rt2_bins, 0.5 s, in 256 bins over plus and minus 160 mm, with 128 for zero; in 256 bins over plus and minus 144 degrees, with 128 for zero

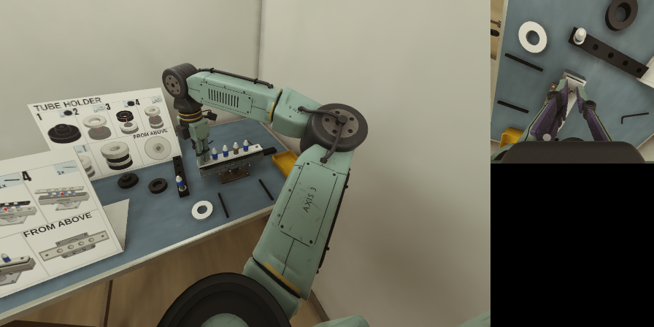R 694 4 123, 0 0 -100, 85 53 0, 15. Base. Head -16 43. Camera 236 -23 494, 70 -20 -68, -28 -96 0

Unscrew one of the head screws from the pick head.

0 128 127 128 128 128 72 223 128 128 128 128 128
